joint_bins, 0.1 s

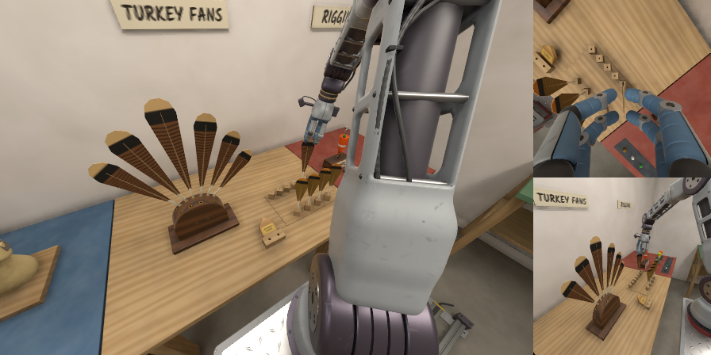R joints 40 25 96 12 60 -5, 729 -322 252, 11 14 -98, 76 -65 0, 10, tips 18 -14 146, 18 12 145, -18 13 145, -18 -13 145. Torso joints 430. Base. Camera 276 147 590, 65 -38 -65, -51 -86 0

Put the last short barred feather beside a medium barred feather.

128 129 129 128 126 128 36 128 128 128 128 128 128 128 128 128 128 128 128 128 128 128 128
